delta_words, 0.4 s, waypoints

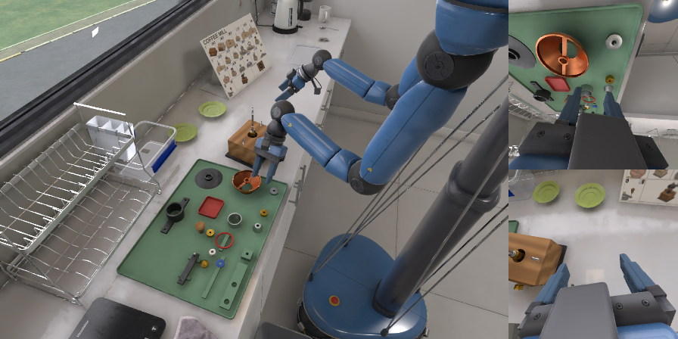R 120 735 1172, -64 75 13, 20 0 98, 94. L 32 769 720, -27 88 -39, 82 0 -57, 43. Base. Camera 1737, 1 71 70, 100 -1 0

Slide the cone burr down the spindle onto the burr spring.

L left 14 down 64 near 135 ccw 25 open 3 B500500500
